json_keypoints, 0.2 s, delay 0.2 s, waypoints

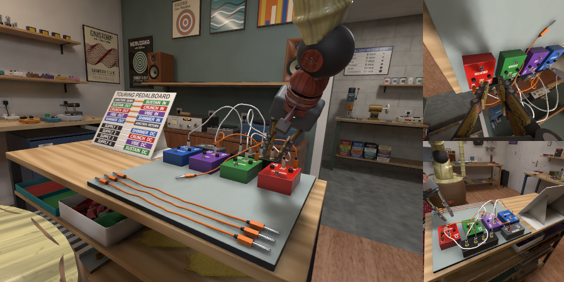R 672 -36 126, 55 39 -74, -19 92 35, 24. Camera 120 -207 253, 81 55 -20, 57 -82 4
{"arm": {"points": [606.3, -82.8, 214.8, 676.1, -56.0, 118.4, 667.7, -15.3, 133.9]}}

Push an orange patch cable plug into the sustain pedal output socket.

{"arm": {"points": [613.9, -28.9, 224.8, 653.3, -9.1, 111.1, 660.6, 30.7, 129.2]}}
